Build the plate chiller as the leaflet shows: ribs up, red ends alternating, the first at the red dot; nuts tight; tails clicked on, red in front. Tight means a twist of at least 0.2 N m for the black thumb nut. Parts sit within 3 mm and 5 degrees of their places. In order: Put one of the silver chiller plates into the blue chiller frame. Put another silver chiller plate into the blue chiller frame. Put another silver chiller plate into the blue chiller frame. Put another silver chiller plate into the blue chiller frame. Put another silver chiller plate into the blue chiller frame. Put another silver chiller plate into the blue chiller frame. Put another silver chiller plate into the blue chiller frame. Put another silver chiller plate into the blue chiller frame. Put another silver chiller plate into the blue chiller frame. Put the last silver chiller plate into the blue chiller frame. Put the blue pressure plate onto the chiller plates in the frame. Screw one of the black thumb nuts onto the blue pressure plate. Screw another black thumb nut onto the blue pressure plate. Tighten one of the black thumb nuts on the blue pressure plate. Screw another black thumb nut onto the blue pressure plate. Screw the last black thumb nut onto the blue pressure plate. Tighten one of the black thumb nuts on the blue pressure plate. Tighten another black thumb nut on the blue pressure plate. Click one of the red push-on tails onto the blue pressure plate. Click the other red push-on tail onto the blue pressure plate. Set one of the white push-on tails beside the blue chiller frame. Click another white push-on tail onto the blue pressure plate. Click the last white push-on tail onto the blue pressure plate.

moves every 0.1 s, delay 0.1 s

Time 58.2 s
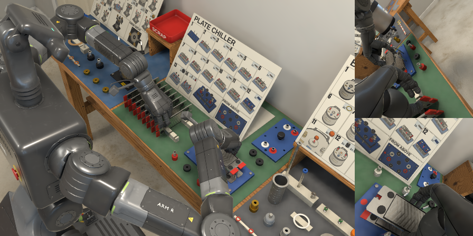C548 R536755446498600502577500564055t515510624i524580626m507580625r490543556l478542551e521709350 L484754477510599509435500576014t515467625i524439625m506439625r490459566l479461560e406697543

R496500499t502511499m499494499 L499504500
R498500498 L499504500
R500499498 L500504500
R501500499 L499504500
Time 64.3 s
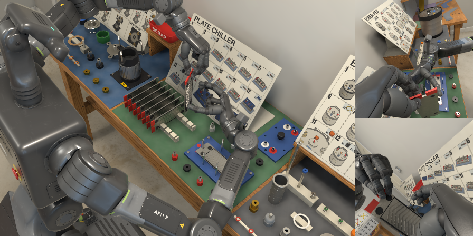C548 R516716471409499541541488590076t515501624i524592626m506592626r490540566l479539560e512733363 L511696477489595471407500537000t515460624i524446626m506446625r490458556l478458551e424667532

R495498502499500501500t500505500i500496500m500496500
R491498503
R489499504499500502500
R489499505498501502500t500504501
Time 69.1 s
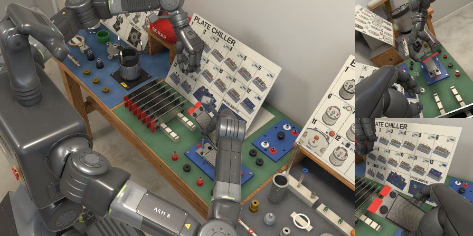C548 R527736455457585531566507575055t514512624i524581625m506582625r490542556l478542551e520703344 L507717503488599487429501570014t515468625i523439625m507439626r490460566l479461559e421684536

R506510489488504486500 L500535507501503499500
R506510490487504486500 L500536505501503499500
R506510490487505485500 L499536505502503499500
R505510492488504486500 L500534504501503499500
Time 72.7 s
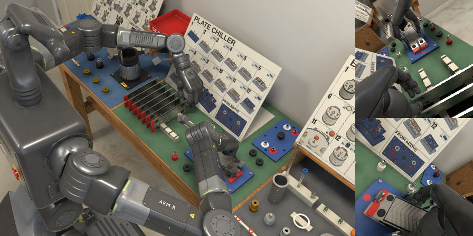C548 R535762447502600497576500565051t513514624i524581625m506578625r490543556l478542551e521711353 L507759506489599491436500576014t515468625i523439625m507439626r490460566l479461559e423704533

R498510500t502512499i499493500m500496500 L499502500
R498506500i499491499m500496499
R498504500t501506499i499491499m500496499
Rt502507499m500496499 L499500500
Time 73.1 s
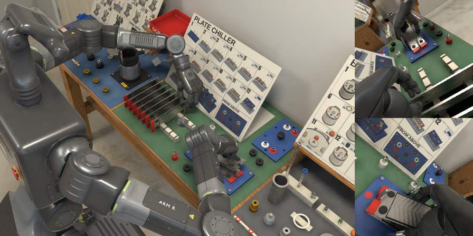C548 R535764447502600498576500564040t514520624i523577625m506573624r490543556l478542551e521712353 L507760506489599491435500576014t515468624i523439625m507439626r490460566l479461559e423704533

hold
Ri500494500
Rt502508500
Rt502506500i500495500 Lt499500500
R498500500t501502500i500498500
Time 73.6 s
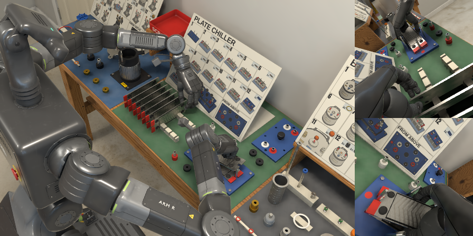C548 R535764447502600497576500564039t514520623i524577625m506571624r490543556l478542551e521712353 L507760506489599491436500576014t515468624i523439625m507439626r490460566l479461559e423704533

R499498500t500499500i499500500m500501500
Ri499501500m500502500
R499497499t500498500i500502500m500503500
Rt500498500i500502500m500503500
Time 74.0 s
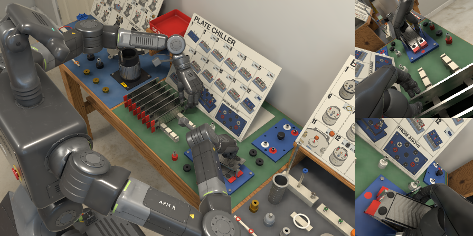C548 R535764447502600497576500565042t513518624i523578625m506572624r490543556l478542551e521712353 L508760506489599491436500576014t515467624i523439625m507439626r490460566l479461559e423704533

R498497500499500499500t500494500i500505500m500508501r500499501l500499501e502496502
R498496501498498498500t501488500i500512499m500514501r500499502l500500503 Lt501500500
R499493502496496496500t501488500i500514499m500514501r500498506l500499504
R500492502495495495500t501491501i500508500r500499504l501498506
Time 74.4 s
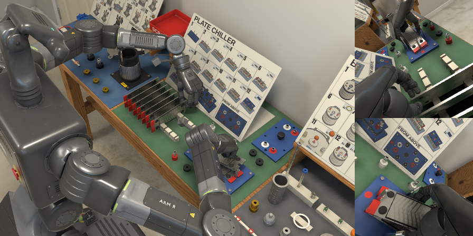C548 R535763447504600496575500566060t514510624i523587625m506583625r490542557l478542553e522710354 L507760506489599491435500576014t515467624i523439625m507439626r490460566l479461559e423704533

R500492502495495495500i500501501r500499507
R500493501495496496500i500497501r500499505l500499502
R500494501496497496500l500500502
R500496501498498498500
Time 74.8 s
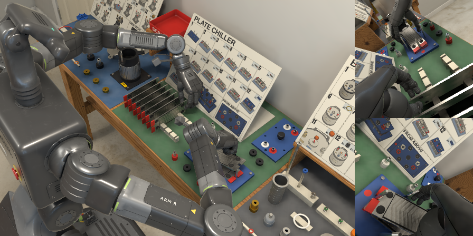C548 R536761447511599489571500571071t514504625i523591626m506589625r490540565l478540558e523709356 L507760506489599491436500576014t515467624i523439625m507439626r490460566l479461559e423704533

R499497501499499499500
hold
Rl501499501
hold
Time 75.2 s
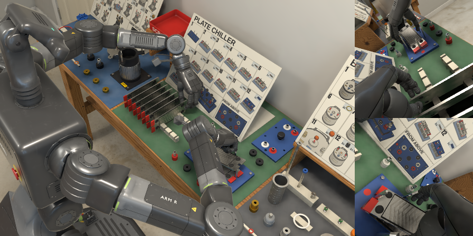C548 R536760447513598488570500572071t514504625i523590626m506589625r490540566l479539560e523709357 L507760506489599491436500576014t515467624i523439625m507439626r490460566l479461559e423704533

hold
R499500500
hold
R499500500
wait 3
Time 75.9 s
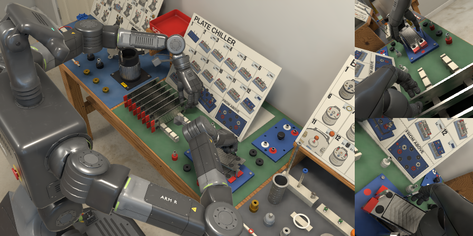C548 R536760447513598488570500571071t514504625i523590626m506589625r490540566l479539560e523709357 L507760506489599491436500576014t515467624i523439625m507439626r490460566l479461559e423704533

Rt501503500i500497500m500495501
R498498500
Ri500497500
Rt500503500i500497500m500495500
Rt500503500i500497500m500495500
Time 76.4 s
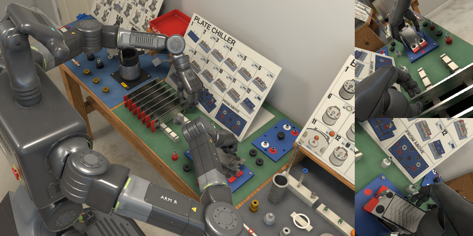C548 R536760447513598488570500571064t515507625i523587626m506584626r490540566l479539560e523709357 L507760506489599491436500576014t515467624i523439625m507439626r490460566l479461559e423704533

Rt500503500i500497500m500495500
Rt500504500i500497500m500499500
Ri500496500
Rt500499500
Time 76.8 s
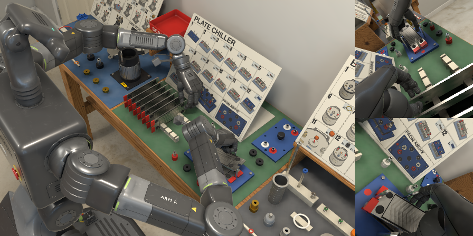C548 R536760447513598488570500571058t515509625i523583626m506581626r490540566l479539560e523709357 L507760506489599491436500576014t515467624i523439625m507439626r490460566l479461559e423704533

Ri500496500
Rt500499500i500500499
Rt500505500i500498500m500497499l500500499
Rt500510500i500496500m500495499r500500497l500500498
Rt500512499i500495500m500494499l501500497
Rr500500497
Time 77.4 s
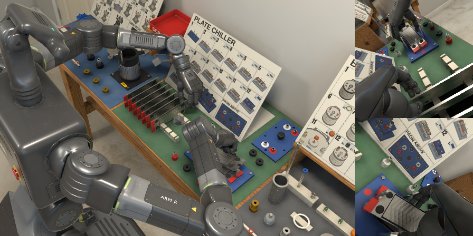C548 R536760447513598488570500571055t515510625i524580626m506580625r490540564l479539558e523709357 L507760506489599491436500576014t515467624i523439625m507439626r490460566l479461559e423704533

Rt501511499i500494499m500494499r500500497l501500497
Rr500500497
Rl500500498
Rm500494499r500500497l500500498
R499498500501500499500
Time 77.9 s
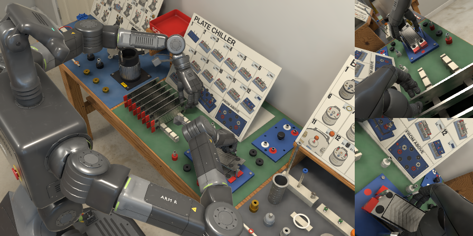C548 R536760447513598488570500571055t515510624i524580625m506580625r491540560l479539554e523709357 L507760506489599491436500576014t515467624i523439625m507439626r490460566l479461559e423704533

R498497500501500498500r500501497l500501498
R497497500501501498500
R497497499500503499500
R497497498500504500500r499501499l500501499
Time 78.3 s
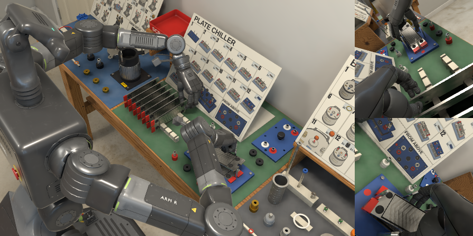C548 R536760447514598488571498570055t515510624i524580625m506580625r491540557l479540552e523710357 L508760506489599491436500576014t515467624i523439625m507439626r490460566l479461559e423704533

R497497498500504500500
R497498498500504500500
R497499499500504500500r500502499l500501499
hold
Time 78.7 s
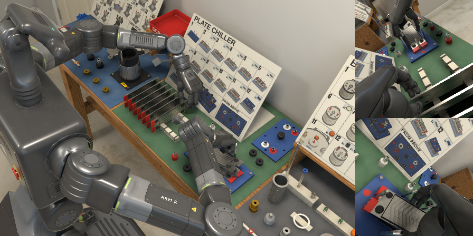C548 R535760446513598488575498566055t515510624i524580625m506580625r490541557l478541552e523710357 L507760506489599491436500576014t515467624i523439625m507439626r490460566l479461559e423704533

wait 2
R499498500
R500498500500500501500
R500499499501500502500
R500499499502500502500
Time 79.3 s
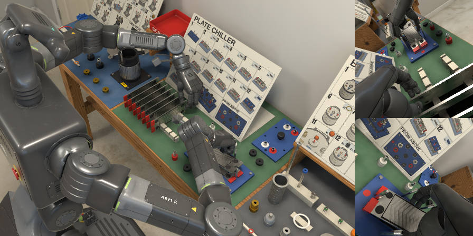C548 R535760446512598488576499565055t515510624i524580625m506580625r490543556l478542551e523710357 L507760506489599491436500576014t515467624i523439625m507439626r490460566l479461559e423704533

R500501498503500502500
R500501499504500503500
R500503498504500504500
R500503498505500505500
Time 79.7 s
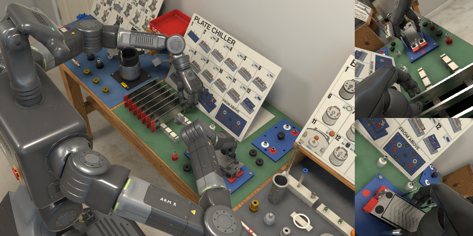C548 R535761446508599492576499565055t516510625i524580625m506580625r490543556l478542551e522710354 L507760506489599491436500576014t515467624i523439625m507439626r490460566l479461559e423704533

R500504498507500506500
R500504498508500506500
R501504498507501505500
R500504499506500505500
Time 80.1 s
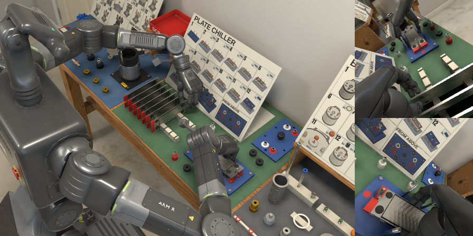C548 R536764445500600502576499565055t515510624i524580625m506580625r490543556l478542551e520710349 L507760506489599491436500576014t515467624i523439625m507439626r490460566l479461559e423704533

R500502500504500504500
R499501500503500502500
hold
hold
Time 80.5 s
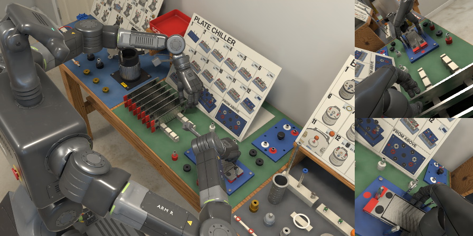C548 R536765445495600507576499565055t515510624i524580625m506580625r490543556l478542551e519711347 L508760506489599491436500576014t515467624i523439625m507439626r490460566l479461559e423704533

R499498500
hold
Rt500509500i499496500m500496500 Lt500497500i501502500m499503500
Rt500503500i500499500m500499500 L498499500t500495500i501504500m499506500
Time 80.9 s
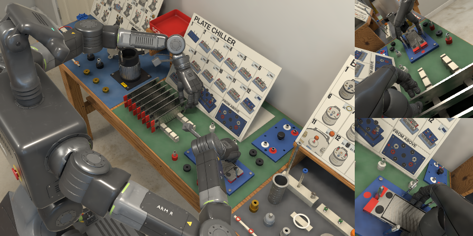C548 R536765445496600507576499565055t515510625i524580625m506580625r490543556l478542551e519711346 L508760506489599491436500576014t515467624i523439625m507439626r490460566l479461559e423704533

Rt500499500i500501500m500501500 L498498501i500504500
Rt500499500i500501500m500501500 Lt500495500i500505500m500506500
R499496500t500498500i500502500m500502500 Lt500501500i500505500m500506500
R499484500t500498500i500503500m500503500 L498499500i500505500
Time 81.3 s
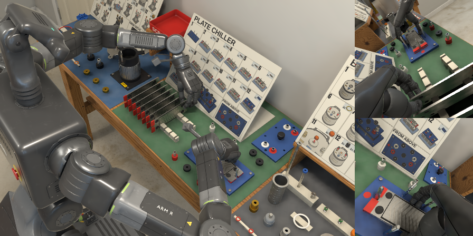C548 R536765445496600507576499565058t515508625i524581625m507581626r490543556l478542551e519710346 L507760506489599491436500576003t515463625i524444625m506445626r490460566l479461559e423704533

R499470500500500501500t500495500i500507500m500507500r500499501l500499501 Li500505500m500501499
R500456502501499503500t500492500i500510500m500511500r500497503e505481499 Lt500491498i499501499m500501498
R499451505503499505500t500494500r500498506l501498505 Lt501485496i499502498m500503498r500500497l500500498
R497461508507498509500i500505500r500499504l501499504 Lt501483495i499503498m500506497l501500497
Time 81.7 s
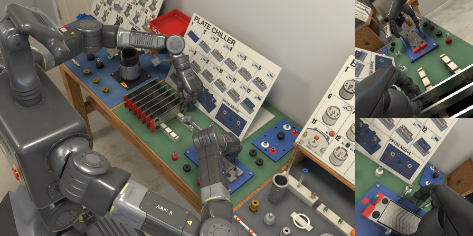C548 R536752446493599509576500565073t515502625i524590626m507590626r490541558l478541552e520704346 L507760506489599491436500576001t515463625i524447625m506447625r490460566l479461559e423704533

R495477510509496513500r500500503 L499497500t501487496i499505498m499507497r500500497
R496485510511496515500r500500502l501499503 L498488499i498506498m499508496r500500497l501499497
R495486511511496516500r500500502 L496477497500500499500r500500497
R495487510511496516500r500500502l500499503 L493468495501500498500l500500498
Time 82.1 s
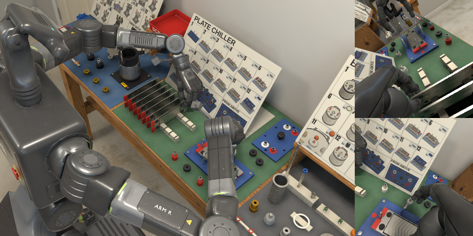C548 R534742450474594521572505569078t515500625i524593626m507593626r490540562l479539557e520703345 L507757506489599491436500577000t515461624i523447625m506447625r490460562l479460556e422702535

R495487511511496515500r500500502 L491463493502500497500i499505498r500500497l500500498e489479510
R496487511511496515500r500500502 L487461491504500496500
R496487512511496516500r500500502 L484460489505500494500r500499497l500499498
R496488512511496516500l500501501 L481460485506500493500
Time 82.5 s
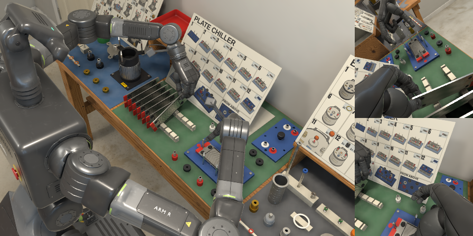C548 R532737455453582532566509575078t515500625i524593626m507593626r490540565l479539559e520704346 L503743503494600496436499576000t515462625i523447625m506448625r490460559l479460553e415694539

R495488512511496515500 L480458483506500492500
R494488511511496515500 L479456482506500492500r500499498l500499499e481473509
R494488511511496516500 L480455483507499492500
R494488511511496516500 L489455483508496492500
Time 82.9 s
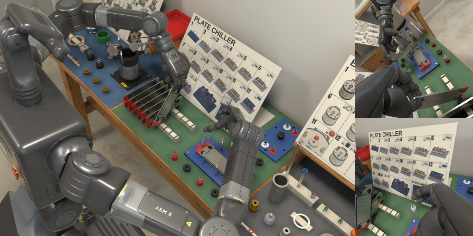C548 R530731460434563540559511580078t515500625i524593626m507593626r490540566l478539560e520709349 L496726496506600505435500576000t515462625i523447625m506448625r490459557l478459552e407683543

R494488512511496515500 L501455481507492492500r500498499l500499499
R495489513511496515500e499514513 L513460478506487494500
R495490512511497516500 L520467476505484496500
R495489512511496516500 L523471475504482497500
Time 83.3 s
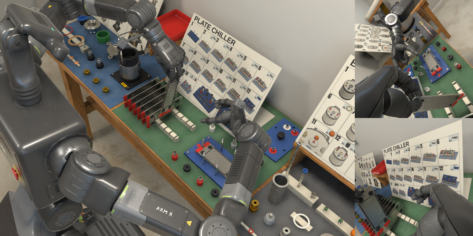C548 R527726466420540544552510585078t515500625i524593626m507593626r490540566l478539560e520716354 L498709489514598516425499567000t515462625i523447625m506448625r490457556l478458551e412671540

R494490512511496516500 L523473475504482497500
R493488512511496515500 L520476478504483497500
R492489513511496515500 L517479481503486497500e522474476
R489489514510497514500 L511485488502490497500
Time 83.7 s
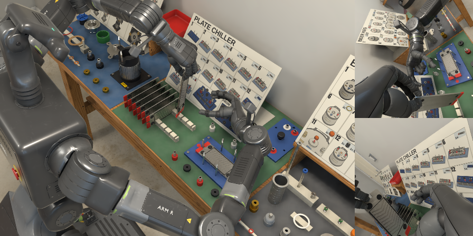C548 R525721471411514544545507589078t515500625i524593626m507593626r490540566l478539560e518724362 L507699479512596525411499546000t515462625i523447625m506448625r490457556l478458551e423659530

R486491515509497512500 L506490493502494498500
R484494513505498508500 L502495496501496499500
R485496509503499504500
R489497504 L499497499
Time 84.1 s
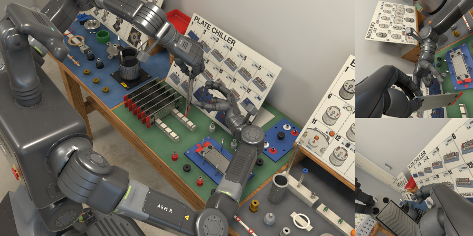C548 R520718476409496541541504591078t515500625i524593626m507593626r490540566l478539560e516729366 L510696476512595528408500538000t515462625i523447625m506448625r490457556l478458551e426656526

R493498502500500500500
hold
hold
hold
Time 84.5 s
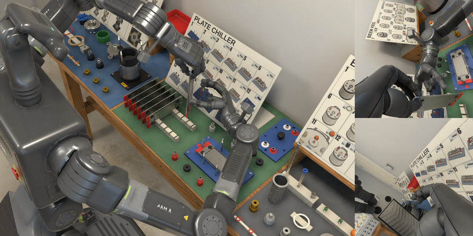C548 R518717477409495541541504591078t515500625i524593626m507593626r490540566l478539560e516729366 L510696476512595528408500538000t515462625i523447625m506448625r490457556l478458551e426656526

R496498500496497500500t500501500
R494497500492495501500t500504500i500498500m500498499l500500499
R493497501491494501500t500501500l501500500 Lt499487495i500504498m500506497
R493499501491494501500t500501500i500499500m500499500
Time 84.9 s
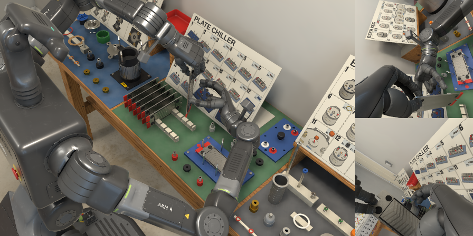C548 R517717477407497537537511592075t515502625i524592626m507592625r490540566l478539559e518726367 L510696476512595528408500538000t515462625i523447625m506448625r490457556l478458551e426656526

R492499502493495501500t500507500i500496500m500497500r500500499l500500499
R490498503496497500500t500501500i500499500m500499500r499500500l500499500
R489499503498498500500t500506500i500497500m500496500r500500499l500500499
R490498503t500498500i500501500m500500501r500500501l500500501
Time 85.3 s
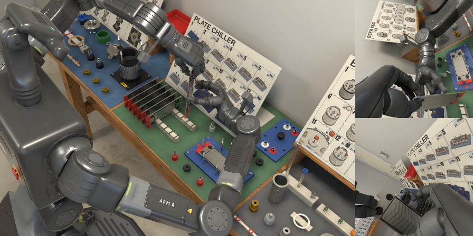C548 R513717477405499531531519593069t515506625i524589626m506590625r490540565l479539559e519724369 L510696476512595528408500538000t515462624i524447625m507448625r490457556l478458551e426656526

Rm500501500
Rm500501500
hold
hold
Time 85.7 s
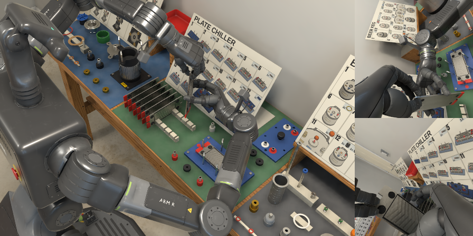C548 R512717478405499531530519593070t515504625i524590626m506590625r490540566l478539560e519724369 L510696476512595528408500538000t515462624i524447625m507448625r490457556l478458551e426656526

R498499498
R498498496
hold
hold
